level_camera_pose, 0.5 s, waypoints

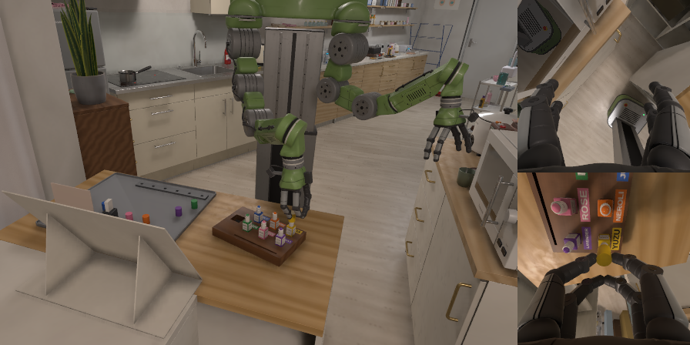R 136 558 888, 15 98 -9, 52 0 85, 17, tips 18 -16 147, 18 17 147, -18 6 143, -18 -6 143. L 638 419 1071, 14 98 -15, -91 6 -41, 126, tips 18 74 147, 18 -74 147, -18 -74 147, -18 74 147. Base. Camera 672, 2 43 90, 100 -4 0
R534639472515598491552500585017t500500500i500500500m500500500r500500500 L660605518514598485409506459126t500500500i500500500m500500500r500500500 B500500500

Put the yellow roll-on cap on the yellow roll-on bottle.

R534642472514599490557500582002t500512495i500483493m500492496r500508496
